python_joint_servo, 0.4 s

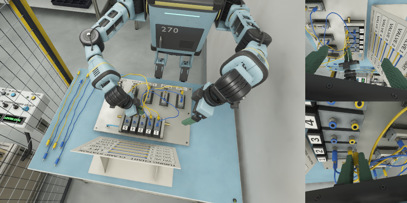R joints 97 33 -92 72 113 -73 -77, 540 -139 119, -19 46 -87, -93 -36 1, 11. L joints 117 10 -81 40 109 -96 -70, 619 74 346, -9 -37 -93, 97 -25 1, 110. Torso joints 474. Base. Camera 943 -26 911, -51 -7 -86, -15 99 1
right.servo_j([1.696, 0.573, -1.600, 1.265, 1.981, -1.271, -1.352])
right.gripper.move(0.011)
left.servo_j([2.039, 0.171, -1.418, 0.704, 1.910, -1.678, -1.222])
left.gripper.move(0.110)
torso.move(0.474)
base.move(0.000, 0.000, 0.000)

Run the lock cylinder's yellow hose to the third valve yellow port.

right.servo_j([1.667, 0.547, -1.598, 1.218, 1.971, -1.261, -1.379])
right.gripper.move(0.000)
left.servo_j([2.040, 0.172, -1.418, 0.705, 1.910, -1.678, -1.221])
